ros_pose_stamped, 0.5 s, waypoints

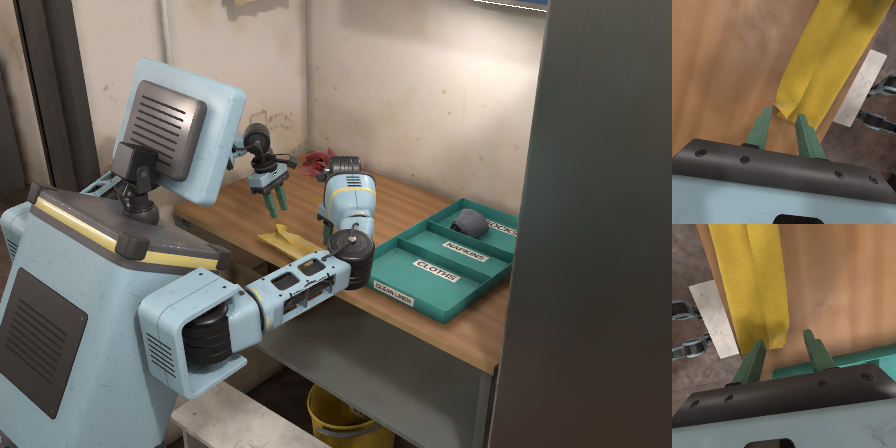R 643 -54 77, 10 22 -97, 99 0 10, 53. L 649 159 78, 12 -22 -97, -98 -15 -9, 34. Base. Camera -555 -1113 969, 66 58 -47, 66 -75 0
right_pose: {position: {x: 0.6429, y: -0.0543, z: 0.0768}, orientation: {x: -0.699, y: -0.705, z: -0.114, w: 0.040}}
right_gripper: {position: 0.0532}
left_pose: {position: {x: 0.6490, y: 0.1586, z: 0.0777}, orientation: {x: 0.749, y: -0.651, z: 0.116, w: 0.043}}
left_gripper: {position: 0.0340}
base: {forward: 0.0000, left: 0.0000, turn_left: 0.000}

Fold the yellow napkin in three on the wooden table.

right_pose: {position: {x: 0.6354, y: -0.0515, z: 0.0681}, orientation: {x: -0.703, y: -0.707, z: -0.072, w: 0.033}}
right_gripper: {position: 0.0692}
left_pose: {position: {x: 0.6552, y: 0.1591, z: 0.0700}, orientation: {x: 0.857, y: -0.509, z: 0.080, w: 0.027}}
left_gripper: {position: 0.0303}
base: {forward: 0.0002, left: -0.0006, turn_left: 0.000}
